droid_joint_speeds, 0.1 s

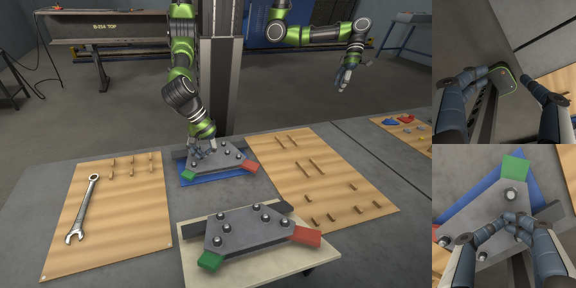R joints 12 9 73 39 -73 99, 534 -255 56, -1 -2 -100, -50 -86 2, 0, tips 0 -7 141, 12 8 143, -12 7 144. L joints 52 -6 108 40 -97 101, 348 453 164, -1 0 -100, 83 -56 0, 55, tips 0 37 146, 12 -35 146, -12 -36 146. Torso joints 843. Base. Camera 1049 -375 537, -73 24 -63, 29 96 4

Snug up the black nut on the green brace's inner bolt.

[0.00, -0.01, 0.02, 0.00, 0.00, 0.01, 0.77, 0.000, -0.033, 0.006, 0.000, 0.016, 0.003, 0.000, 0.016, 0.004, 0.01, 0.00, 0.00, 0.01, -0.01, -0.01, 0.56, 0.000, 0.000, 0.000, 0.000, 0.000, 0.000, 0.000, 0.000, 0.000, 0.001, 0.000, 0.000, 0.00]
